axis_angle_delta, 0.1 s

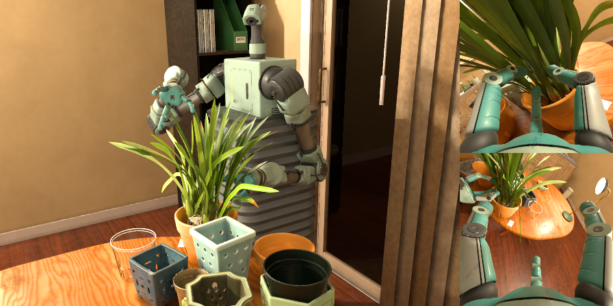R 429 57 1134, 46 80 -37, 87 -50 1, 142, tips 0 -82 147, 71 41 147, -71 41 147. L 391 377 949, 93 33 15, 34 -94 0, 40, tips 0 29 147, 22 -14 147, -24 -14 147. Camera 936 1421 1398, -46 -84 -28, -87 49 -3

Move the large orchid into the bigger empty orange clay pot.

right position: 0.0 0.0 0.0
left position: -3.5 -0.6 -0.1; rotation: -0.11 0.47 -0.88 4.9; gripper: 3.8; thumb: 0.0 -0.2 0.0; index: 0.1 0.1 0.0; middle: 0.1 0.1 0.0
